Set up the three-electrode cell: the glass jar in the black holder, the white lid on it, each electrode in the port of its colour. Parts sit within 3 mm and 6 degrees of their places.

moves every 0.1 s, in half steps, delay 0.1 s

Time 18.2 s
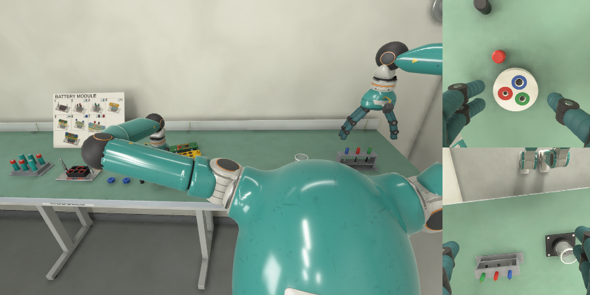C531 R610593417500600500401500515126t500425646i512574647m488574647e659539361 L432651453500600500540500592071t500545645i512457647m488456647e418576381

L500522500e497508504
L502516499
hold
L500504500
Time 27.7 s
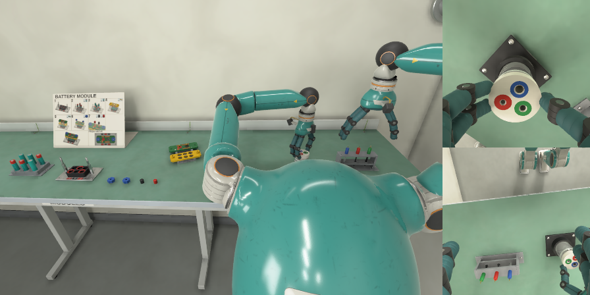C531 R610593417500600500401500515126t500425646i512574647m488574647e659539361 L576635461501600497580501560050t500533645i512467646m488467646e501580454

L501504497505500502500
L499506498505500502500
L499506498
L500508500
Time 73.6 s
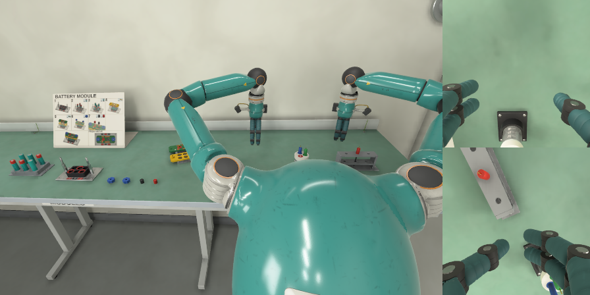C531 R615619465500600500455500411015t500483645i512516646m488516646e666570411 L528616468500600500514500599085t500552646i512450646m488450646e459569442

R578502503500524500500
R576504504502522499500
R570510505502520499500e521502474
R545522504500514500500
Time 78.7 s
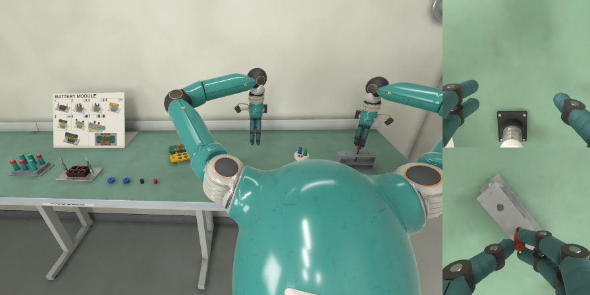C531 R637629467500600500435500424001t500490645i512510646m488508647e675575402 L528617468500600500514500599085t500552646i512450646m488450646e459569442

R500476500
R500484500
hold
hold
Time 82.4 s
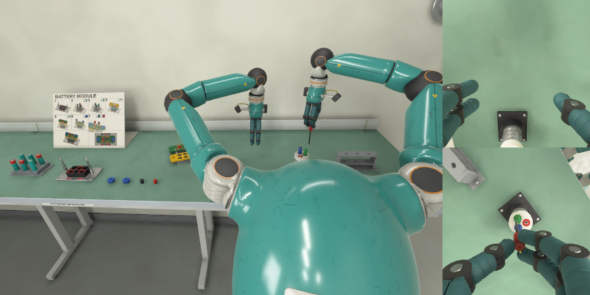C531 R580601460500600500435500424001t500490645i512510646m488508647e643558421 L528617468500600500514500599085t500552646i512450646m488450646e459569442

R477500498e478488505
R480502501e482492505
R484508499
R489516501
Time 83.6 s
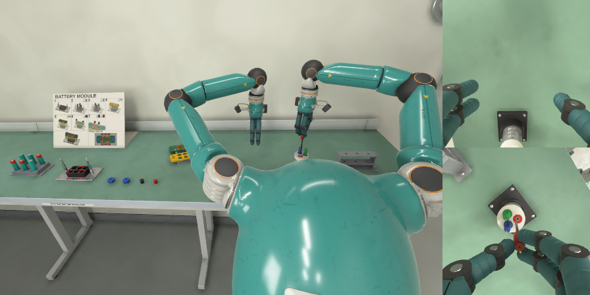C531 R574611460500600500435500424001t500490645i512510646m488508647e639560424 L528617468500600500514500599085t500552646i512450646m488450646e459569442

hold
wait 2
R500502500498500501500
R500504500496500502500
R502506499497500504500
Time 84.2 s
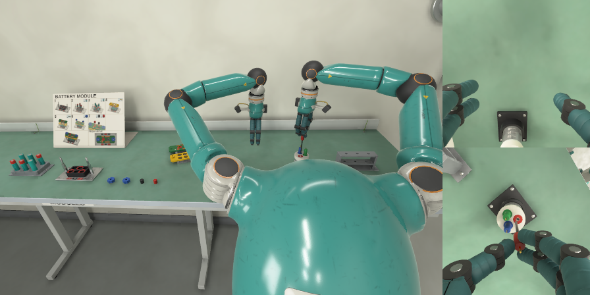C531 R574611460499600499435499424001t500490645i512510646m488508647e640561424 L528617468500600500514500599085t500552646i512450646m488450646e459569442

R502508499497500504500
R502508499497500504500
R500508500
R500506500
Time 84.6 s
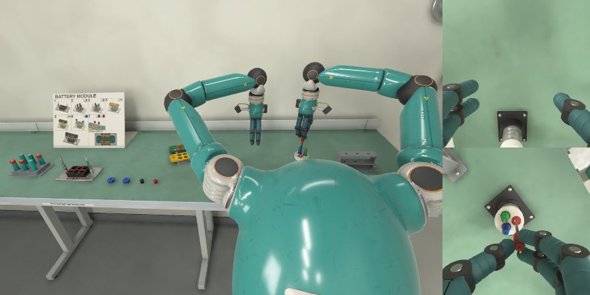C531 R574613459497600497435496424001t500490645i512510646m488508647e641562424 L528617468500600500514500599085t500552646i512450646m488450646e459569442

R500506500
R500506500
hold
hold
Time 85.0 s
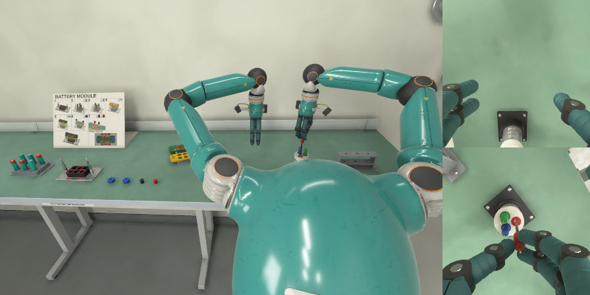C531 R574614459497600497435496424001t500490645i512510646m488508647e641563424 L528617468500600500514500599085t500552646i512450646m488450646e459569442

hold
R500502500
R500504500
R500506500
R500506500
R502506499
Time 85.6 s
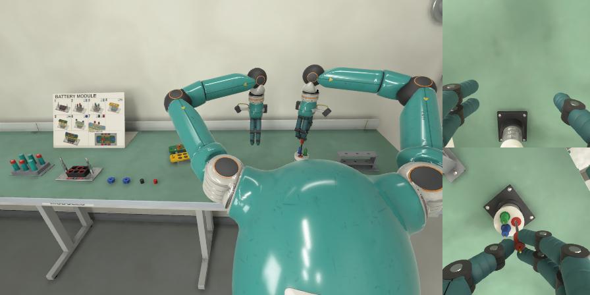C531 R574615459497600497435496424001t500490645i512510646m488508647e641563425 L528617468500600500514500599085t500552646i512450646m488450646e459569442

R503508501
R503510501
R500510500
R500506500
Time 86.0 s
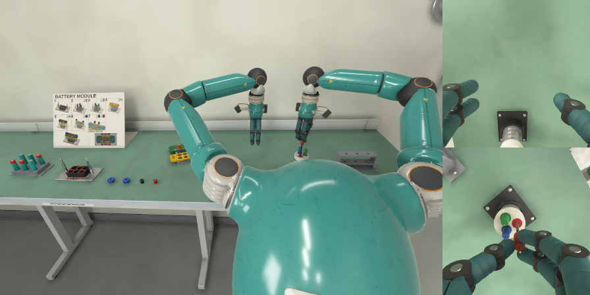C531 R575617460497600497435496424001t500490645i512510646m488508647e642564425 L528617468500600500514500599085t500552646i512450646m488450646e459569442

hold
hold
R499502498
R497506499
R497510499
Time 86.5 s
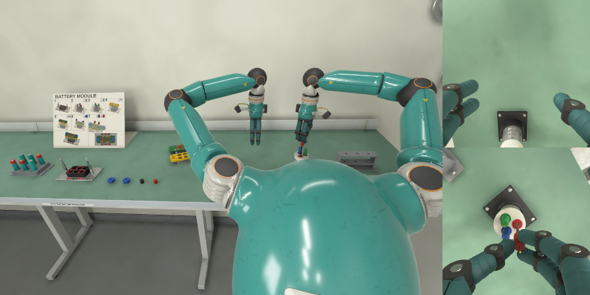C531 R575618459497600497435496424001t500490645i512510646m488508647e642564425 L528617468500600500514500599085t500552646i512450646m488450646e459569442

R497514499
R500516500
R500518500
R500518500
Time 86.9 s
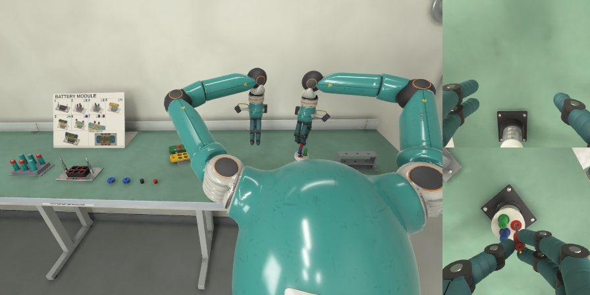C531 R574621459497600497435496424001t500490645i512510646m488508647e642566426 L528617468500600500514500599085t500552646i512450646m488450646e459569442

R500520500
R500520500
R500520500
R500516500
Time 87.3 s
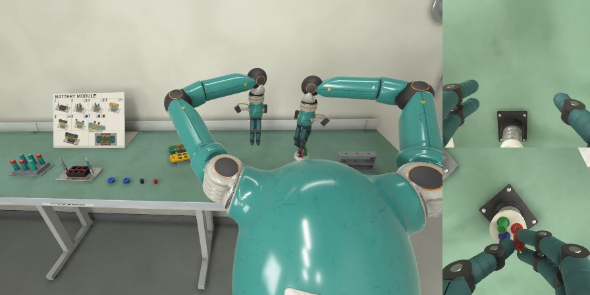C531 R574624459497600497435496424001t500490645i512510646m488508647e642567426 L528617468500600500514500599085t500552646i512450646m488450646e459569442

R500514500
R500510500
R500508500
hold
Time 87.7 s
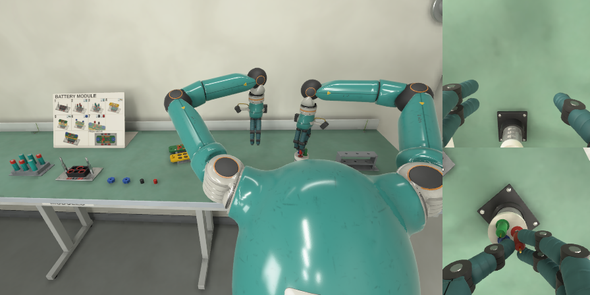C531 R574628459497600497435496424001t500490645i512510646m488508647e643569427 L528617468500600500514500599085t500552646i512450646m488450646e459569442

R499502498
hold
hold
Rt500499500i500503500m500503500
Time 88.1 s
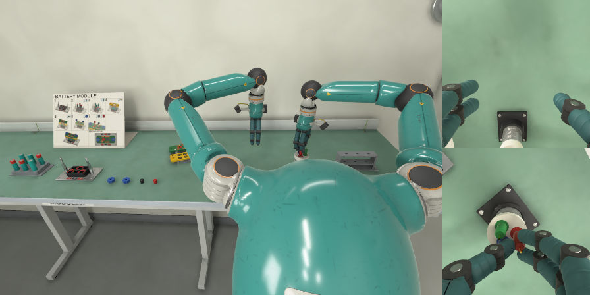C531 R574628459497600497435496424001t500490645i512510646m488508647e643569427 L528617468500600500514500599085t500552646i512450646m488450646e459569442

Rt500499500
Rt500501500m500503500
Rt500501500i500503500m500503500
Ri500503500m500503500
Rm500503500
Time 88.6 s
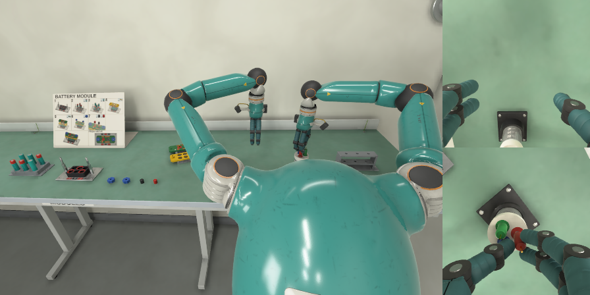C531 R574628459497600497435496424005t500490645i512513646m488511647e643569427 L528617468500600500514500599085t500552646i512450646m488450646e459569442

Ri500503499m500503499
Ri500501500m500503500
Rm500501500
Ri500499501
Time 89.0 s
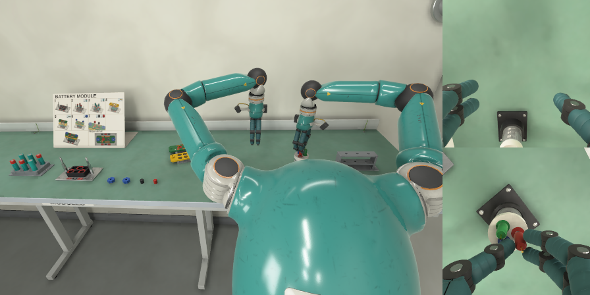C531 R574628459497600497435496424007t500490645i512516646m488515646e643569427 L528617468500600500514500599085t500552646i512450646m488450646e459569442

Ri500499500
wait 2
R501500502
hold
R503500501
hold
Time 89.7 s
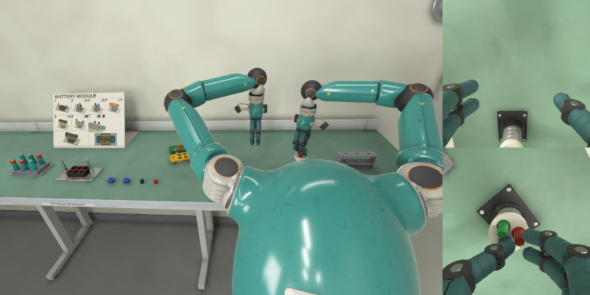C531 R574628459497600497435496424007t500490645i512515646m488515646e643569427 L528617468500600500514500599085t500552646i512450646m488450646e459569442

hold
R501498502
hold
hold
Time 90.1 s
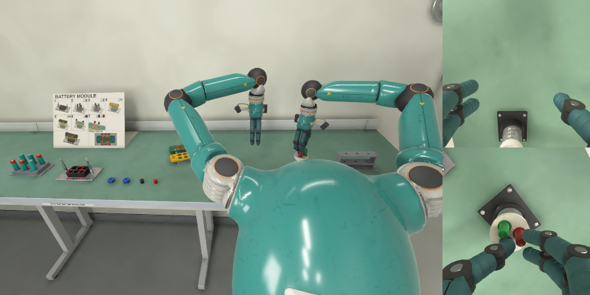C531 R575628460497600497435496424007t500490645i512515646m488515646e643569427 L528617468500600500514500599085t500552646i512450646m488450646e459569442

hold
R500496500
R500492500
R500486500
R500480500
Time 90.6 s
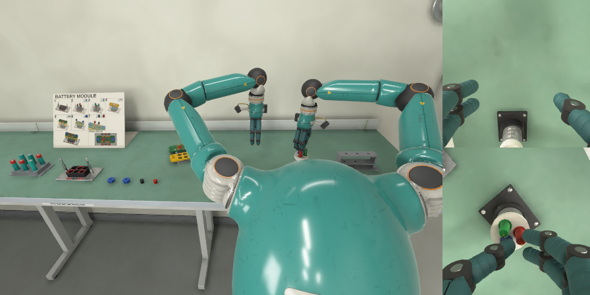C531 R575627460497600497435496424007t500490645i512515646m488515646e643569426 L528617468500600500514500599085t500552646i512450646m488450646e459569442

R501472502
R501470502
R498480501
hold
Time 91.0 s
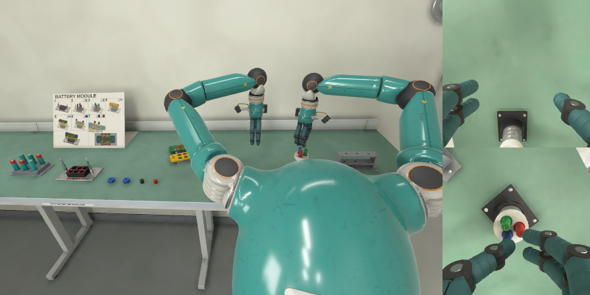C531 R575621460497600497435496424007t500490645i512515646m488515646e643566426 L528617468500600500514500599085t500552646i512450646m488450646e459569442

R500500500
hold
Rt500492500i500502500m500502500
R502492499t500483500i500510500m500511500
R504484500t500477500i500518500m500519500
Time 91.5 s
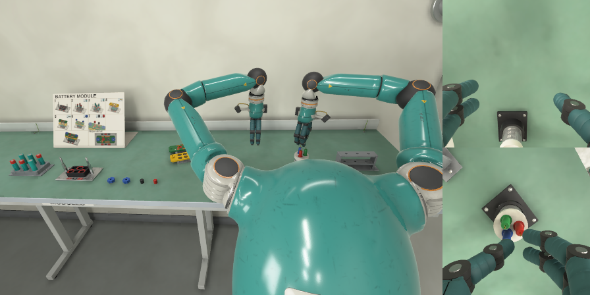C531 R575621460497600497435496424011t500487645i512516646m488515646e642566426 L528617468500600500514500599085t500552646i512450646m488450646e459569442

R509474500t500473500i500525500m500524500
R515468499t500472500i500528500m500528500e507482487
R524468495500498500500t500477500i500523500m500523500
R532474488500496500500
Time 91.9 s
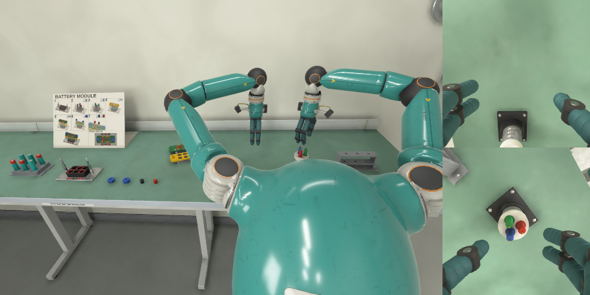C531 R577615460497600497435496424069t500456646i512542647m488542647e643564424 L528616468500600500514500599085t500552646i512450646m488450646e459569442

R541484484500494500500
R547492483502492499500
R553498480501492497500
R555500479501492497500
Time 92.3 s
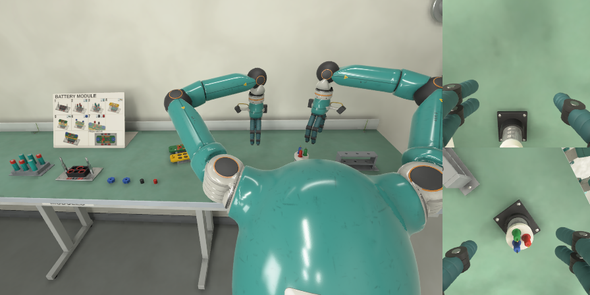C531 R588612456497600498440497420089t500446645i512552646m488553647e653563418 L528617468500600500514500599085t500552646i512450646m488450646e459569442

R556498478499492498500
R554496478500492500500
R554496478502492499500
R555496479501492497500
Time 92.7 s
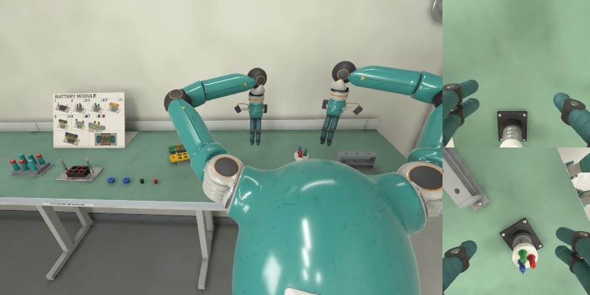C531 R598611452498600499444498417089t500446645i512552646m488553647e660564413 L528617468500600500514500599085t500552646i512450646m488450646e459569442

R554494482501492497500
R549494482501492497500
R546496484501492497500e529500463
R538500486500494500500
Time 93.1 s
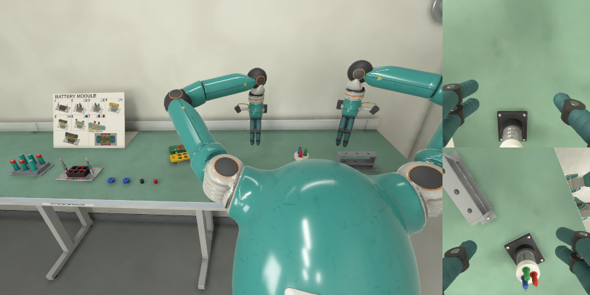C531 R609610447500600500449500414089t500446645i512552646m488553647e668565405 L528617468500600500514500599085t500552646i512450646m488450646e459569442

R529500490500496500500
R521500494
R512500496499498498500
hold
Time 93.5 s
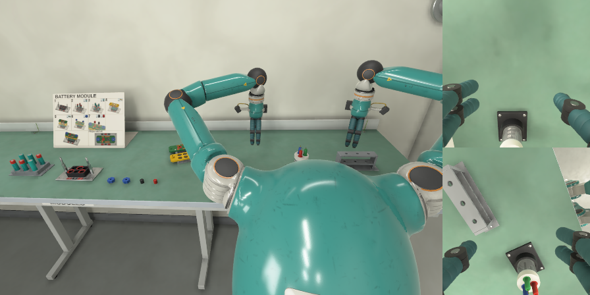C531 R615610446500600500451500413089t500446645i512552646m488553647e672566399 L528616468500600500514500599085t500552646i512450646m488450646e459569442

hold
hold
hold
hold
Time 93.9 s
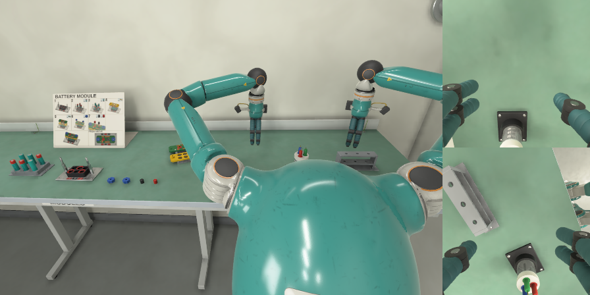C531 R615610445500600500452500412089t500446645i512552646m488553647e672566399 L528617468500600500514500599085t500552646i512450646m488450646e459569442

hold
hold
hold
hold
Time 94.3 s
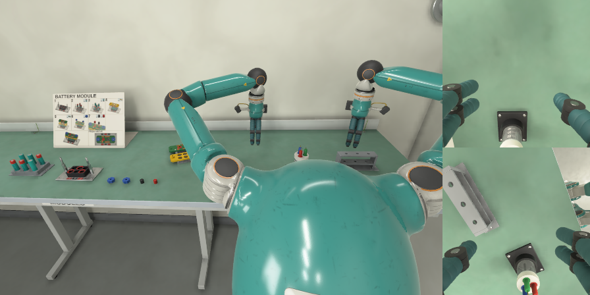C531 R615610445500600500452500412089t500446645i512552646m488553647e672566399 L528617468500600500514500599085t500552646i512450646m488450646e459569442

hold
hold
hold
hold
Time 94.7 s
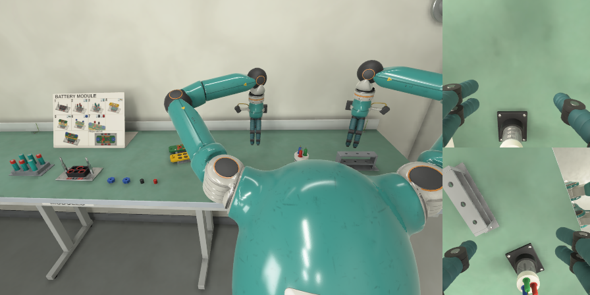C531 R615610445500600500452500412089t500446645i512552646m488553647e672566399 L528617468500600500514500599085t500552646i512450646m488450646e459569442

done
